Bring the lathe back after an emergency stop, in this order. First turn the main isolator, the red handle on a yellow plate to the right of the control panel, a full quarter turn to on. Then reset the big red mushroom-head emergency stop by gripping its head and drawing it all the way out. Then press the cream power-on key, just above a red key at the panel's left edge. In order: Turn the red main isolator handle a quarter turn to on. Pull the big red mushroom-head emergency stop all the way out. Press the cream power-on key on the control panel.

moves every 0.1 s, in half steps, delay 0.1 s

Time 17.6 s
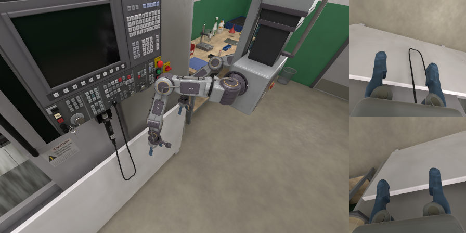C546 R529716481500600500436500423072e571621489 L484716392500600500436500423072e496603403

hold
B498504504
B494515514
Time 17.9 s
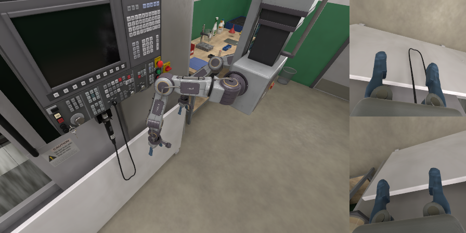C546 R528716481500600500436500423072e571621488 L484716391500600500436500423072e496603402

B489530527
B484542538
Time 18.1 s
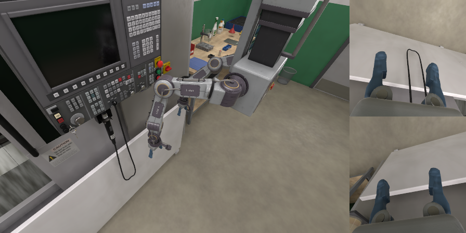C546 R525716472500600500439500421072e567621481 L484716381500600500439500421072e495603393

B481550545
B480552547
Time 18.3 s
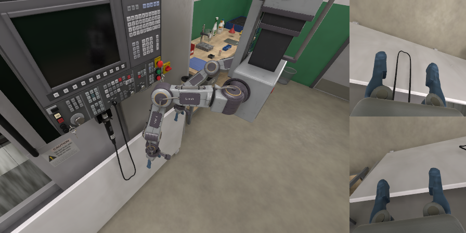C546 R518716455500600500445500417072e559621468 L483716362500600500445500417072e494602375

B480550545
B483543540
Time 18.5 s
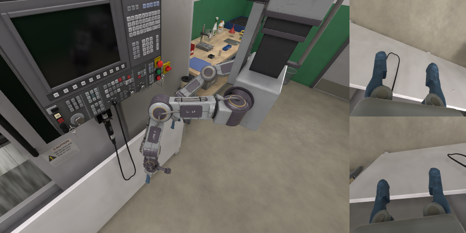C546 R512716438500600500451500413072e553621453 L484716342500600500451500413072e494602356

B487532530
B493518517
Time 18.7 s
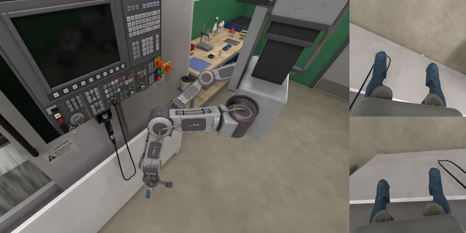C546 R509716425500600500455500411072e549621442 L486716328500600500455500411072e495603342

hold
hold
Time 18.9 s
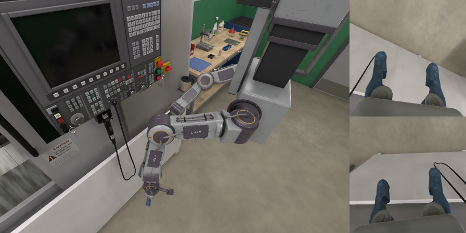C546 R509716422500600500456500410072e548621440 L487716325500600500456500410072e496602339

hold
hold
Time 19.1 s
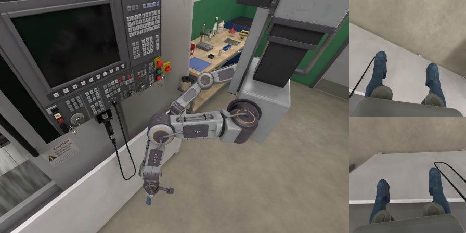C546 R509716423500600500456500410072e548621441 L487716326500600500456500410072e496602340

hold
hold
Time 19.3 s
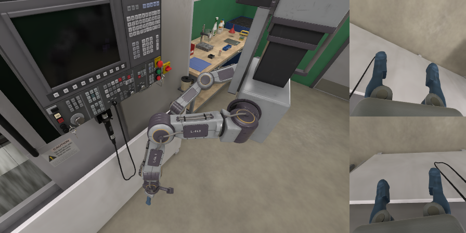C546 R509716423500600500456500410072e548621441 L486716326500600500456500410072e496602340

R501498511506496502500 L500492516503500505500
R505494522512492503500 L501480535508502510500
R508490539522486504500 L501464565511502520500
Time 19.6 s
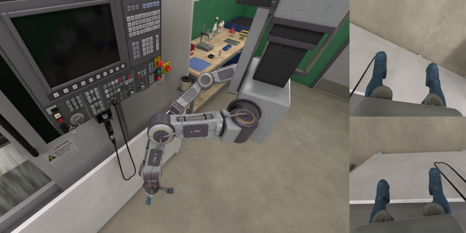C546 R509716424500600502457501410072e548620441 L486715328499600501456500410072e495601341

R511488553528482505500 L502452585516504527500
R512484565533478507500 L502442602520504532500
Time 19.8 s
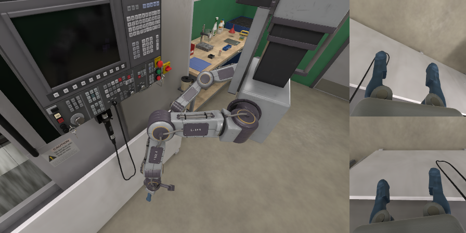C546 R510715427498600508461507408072e547618442 L487712333493600505455501411072e495596343

R512480571535476507500e494478521 L501434612524504535500
R513476576537476508500e497484528 L502430618525504538500
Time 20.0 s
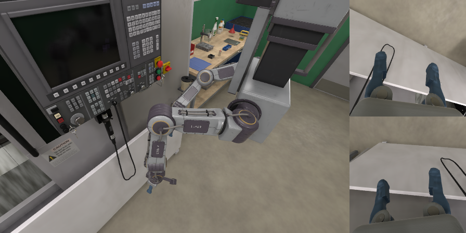C546 R511714433495598518467515407072e547615444 L487707342483598511454501411072e496591345

R514474578539476508500e499492533 L501430620525506540500
R513474582539476508500e499494533 L502428618525506540500
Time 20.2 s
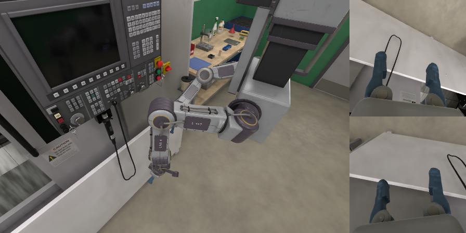C546 R512712440491596528473524407072e547614447 L487701352472594518452503412072e496587347

R511474582539476508500e501496529 L504426617525506540500
R509474583539474508500e502498530 L505424615527506540500
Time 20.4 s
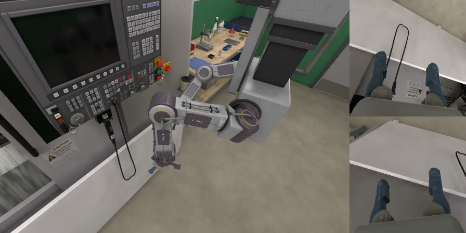C546 R513709447486592538479535408072e547614450 L487695362462589525450503413072e497584349

R509472583539474508500e502496525 L503422615527506540500
R508470587539476508500 L503420615527506540500
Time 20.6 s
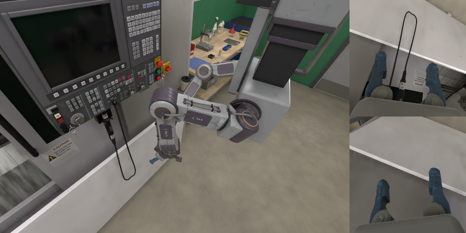C546 R514707454480586547485544412072e547613453 L487688372452582532448503414072e498582351

R505468588539476508500 L505418615527506540500
R504464592541476509500 L507416614527506538500
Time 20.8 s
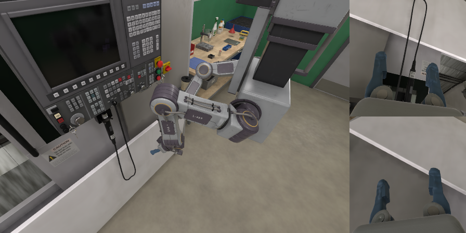C546 R514704462474580555490554416072e547612454 L488681382444573539446503416072e499581354

R502462592541476509500 L506414611525506538500
R502458594539476510500 L506412609525506538500
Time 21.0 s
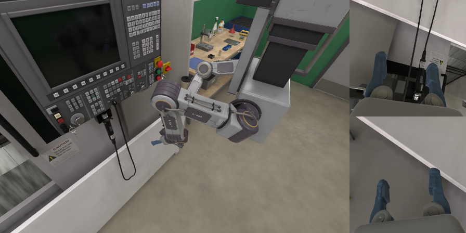C546 R515701470468572562495564423072e547611456 L488674391437563545445504417072e499580357

R500454595539476510500 L509408608525504538500
R498452599539476508500 L511404606524504535500
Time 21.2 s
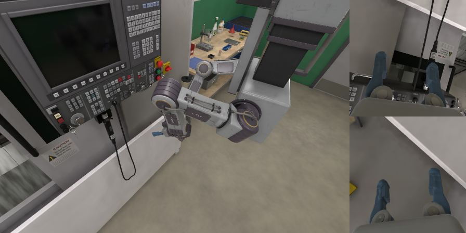C546 R515698478461563567498572431072e547610457 L489666400431552550443503418072e499581357

R496450600539476508500 L510400602522504533500
R496446602539476508500 L511398600522504533500
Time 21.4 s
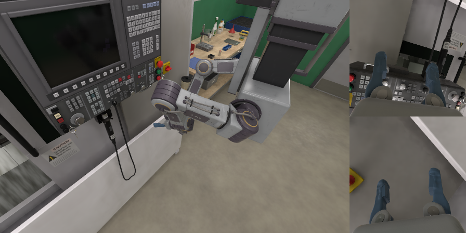C546 R514693486455554571501580439072e547609459 L490658409427542554442502419072e498583354

R496440602539476508500 L513398599521506530500
R492436601539476508500 L516396595519506528500
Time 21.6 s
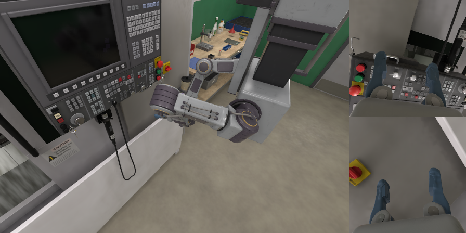C546 R514689495448545573503586449072e548608461 L491650418424531557440502420072e498584356

R490434599539476508500 L518394590518504526500
R488430598541476509500 L519394586519504524500
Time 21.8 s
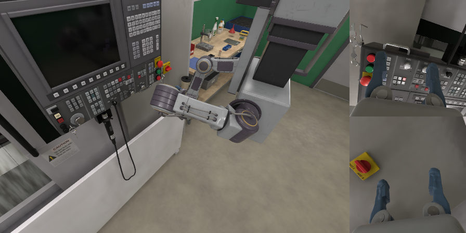C546 R513683504442535573504591460072e548607463 L492641426423522560439501421072e498585357

R488426598541476511500 L521392586517504523500
R487428594539476510500 L522396582513504520500
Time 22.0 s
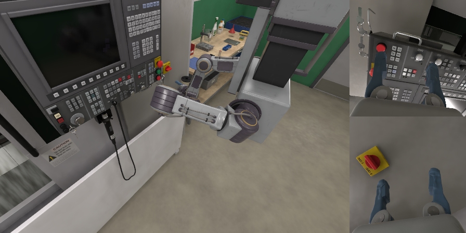C546 R512677513436524573504596471072e549606465 L493632433422514561438501421072e498586359

R489434588535478507500 L521400578512504516500
R490444576531482506500 L519414569510502511500
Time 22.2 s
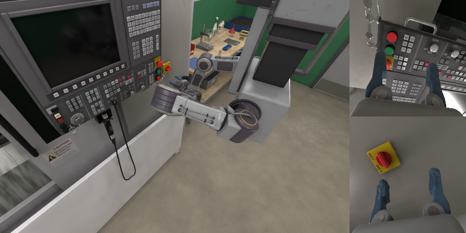C546 R511671521430514570503598483072e549606467 L495623440422507562437500422072e498588361

R492454560526484505500 L515428560508502508500
R494466544519488505500 L513446545
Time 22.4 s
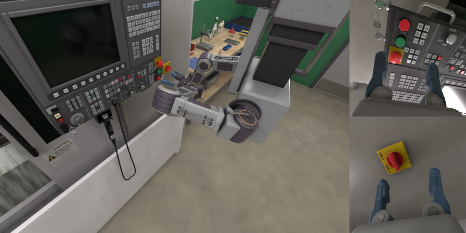C546 R510666527426507567502600492072e550607469 L497615446422503563437500422072e499591363

R498476531514492504500 L508460531503502505500
R502486517508496502500 L504476518
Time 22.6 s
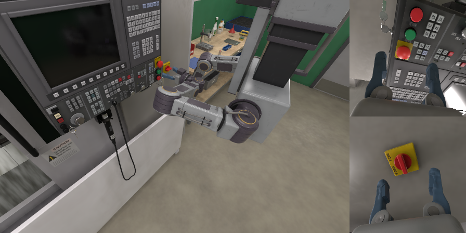C546 R510663531423502564501600498072e551608470 L498611450422501563437500422072e499593365

R500494506
hold
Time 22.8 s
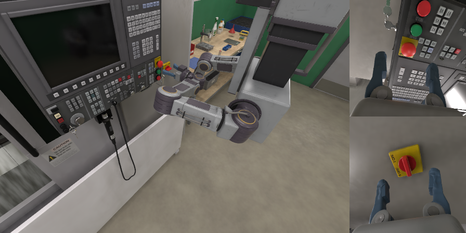C546 R510662532423500563500600500072e551608470 L498609451423500563437500423072e499593365

hold
hold
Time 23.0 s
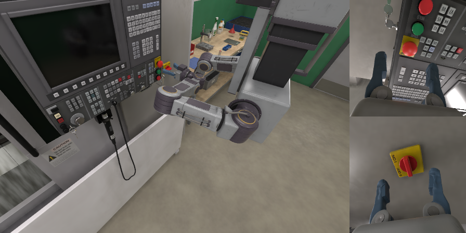C546 R510662533423500563500600500072e551608470 L498609451423500563437500423072e499593365

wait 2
R501500502 L501500502
hold
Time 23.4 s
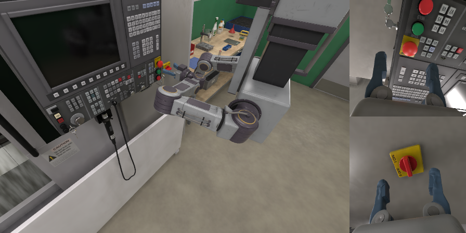C546 R510662533423500563500600500072e551608470 L498609451423500564436500423072e499592365

hold
hold
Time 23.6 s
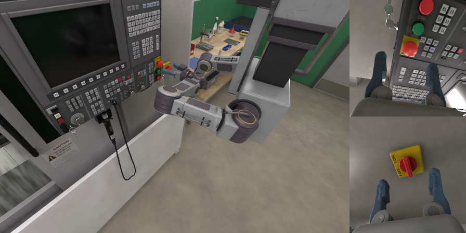C546 R510662533423500563500600500072e551608470 L498609452423500563437500423072e499593365

hold
R488500505500500500462
R477500510
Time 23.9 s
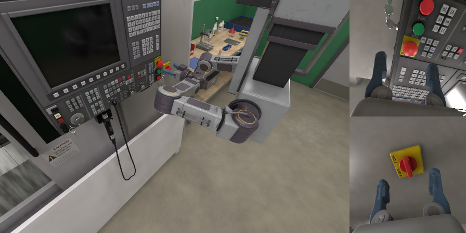C546 R510662533423500563500600500072e551608470 L498609452423500563437500423072e499593365

R463500521
R455498527
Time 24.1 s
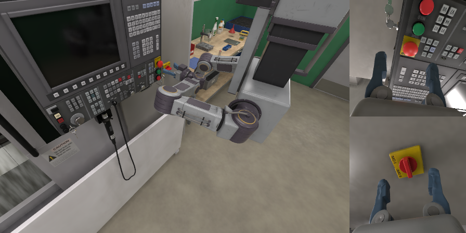C546 R508662534423500563500600500063e551609469 L498609452423500563437500423072e499593365

R455498529
R457498528
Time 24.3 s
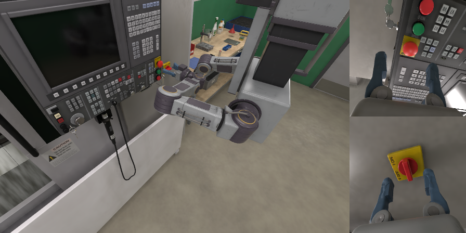C546 R504662537423499563500600501045e551611469 L499609452423500563437500423072e499593365

R467498522
R477498517
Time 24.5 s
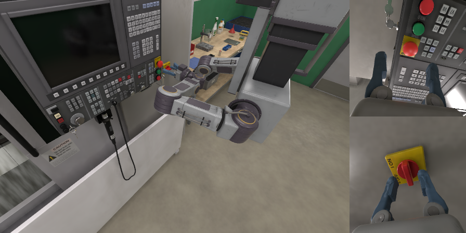C546 R500662539423499563500600500034e551612469 L498609452423500563437500423072e499593365

R487500509
hold
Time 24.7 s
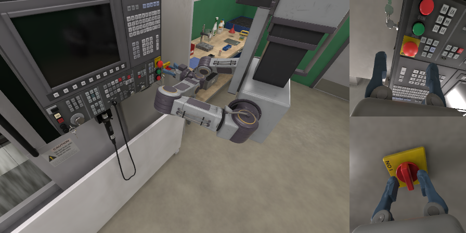C546 R498662540423500563500600500034e551613469 L498609452423500563437500423072e499593365

hold
hold
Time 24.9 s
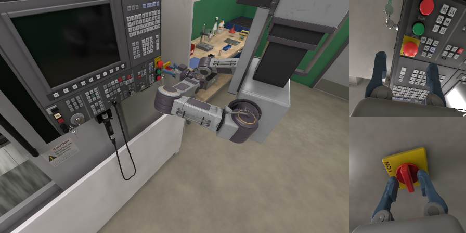C546 R498662541423500563500600500034e551613469 L498609452423500564436500423072e499593365

R498500499500500500466
hold
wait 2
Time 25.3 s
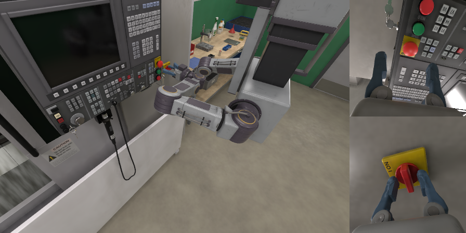C546 R497662541423500563500600500032e551613469 L498609452423500563437500423072e499593365

hold
hold
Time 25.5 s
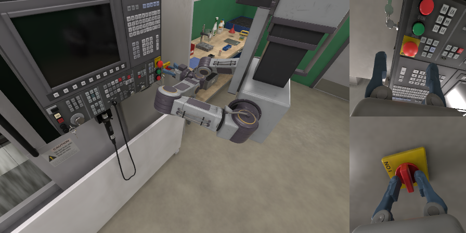C546 R497662541423500563500600500016e551613469 L498609452423500563437500423072e499593365

hold
hold
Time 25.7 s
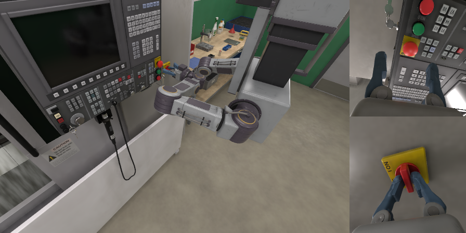C546 R497662541423500563500600500012e551613469 L498609452423500564436500423072e499593365

R502498501498500501500
R502500501486500513500
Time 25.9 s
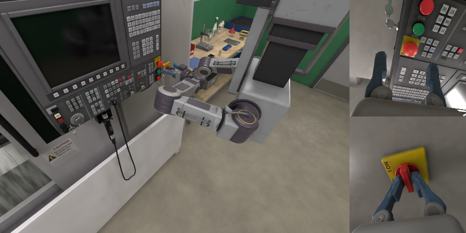C546 R497662541423500563500600500012e551613469 L498609452423500564436500423072e499593365

R502500501468500527500
R500500500444500545500
